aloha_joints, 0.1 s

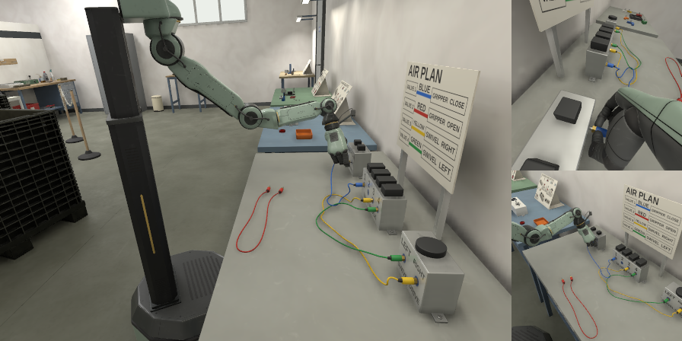R joints 14 41 57 -26 -90 118, 745 -260 849, 43 2 -90, -55 -79 -28, 0, tips 20 42 128, 24 68 131, 8 54 75, -14 51 67. Torso joints 638. Base. Camera -55 -1266 1343, 32 87 -38, 93 -36 -5
[0.248, 0.720, 0.991, -0.456, -1.571, 2.055, 0.00, 0.020, 0.042, 0.128, 0.024, 0.068, 0.131, 0.008, 0.054, 0.075, -0.014, 0.051, 0.067, 0.638, 0.000, 0.000, 0.000]

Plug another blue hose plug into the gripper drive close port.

[0.249, 0.764, 0.911, -0.459, -1.564, 2.096, 0.00, 0.028, 0.068, 0.112, 0.030, 0.043, 0.113, 0.008, 0.054, 0.075, -0.014, 0.051, 0.067, 0.638, 0.000, 0.000, 0.000]
